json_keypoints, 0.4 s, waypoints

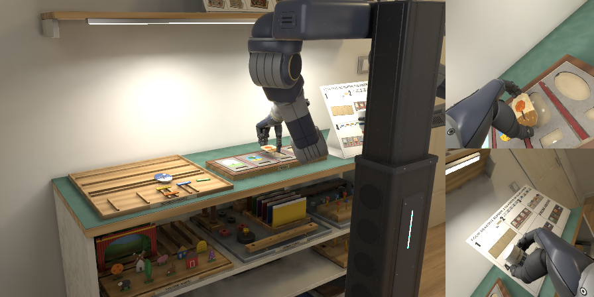R 326 -422 1004, 89 39 -22, 40 -92 0, 33, tips 15 22 124, 23 70 125, 6 70 125, -10 42 57, -22 41 53. L 502 -122 900, 0 0 -100, -100 4 0, 75, tips 15 -1 125, 24 -91 125, 6 -90 125, -10 -42 58, -22 -41 53. Base. Camera -711 851 1337, 82 -51 -28, -53 -85 -1
{"right": {"points": [219.0, -469.0, 1030.9, 315.4, -397.7, 1004.3, 336.6, -445.8, 1004.1], "thumb": [15.5, 22.1, 124.0], "index": [23.0, 69.7, 125.2], "middle": [6.3, 69.7, 125.0], "ring": [-9.7, 42.5, 57.3], "little": [-21.5, 40.9, 52.5]}, "left": {"points": [501.8, -122.0, 1019.5, 454.5, -119.8, 899.5, 549.0, -123.2, 899.5], "thumb": [15.1, -1.2, 124.8], "index": [23.9, -91.1, 125.3], "middle": [6.2, -90.5, 125.4], "ring": [-9.7, -41.6, 57.7], "little": [-21.6, -41.2, 52.5]}, "base": [0.0, 0.0, 0.000]}

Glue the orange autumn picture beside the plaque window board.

{"right": {"points": [219.0, -468.9, 1030.9, 318.4, -404.3, 1004.3, 333.6, -438.9, 1004.2], "thumb": [15.5, 29.1, 123.0], "index": [22.4, 65.1, 124.8], "middle": [6.5, 66.2, 124.1], "ring": [-9.8, 42.7, 57.2], "little": [-21.2, 40.9, 52.5]}, "left": {"points": [499.8, -144.5, 1007.9, 457.7, -142.7, 887.9, 542.1, -145.9, 888.0], "thumb": [15.0, -7.8, 125.4], "index": [23.7, -89.4, 125.5], "middle": [6.1, -86.2, 125.2], "ring": [-9.8, -41.7, 57.6], "little": [-20.9, -40.4, 53.0]}, "base": [-0.1, 0.0, 0.000]}
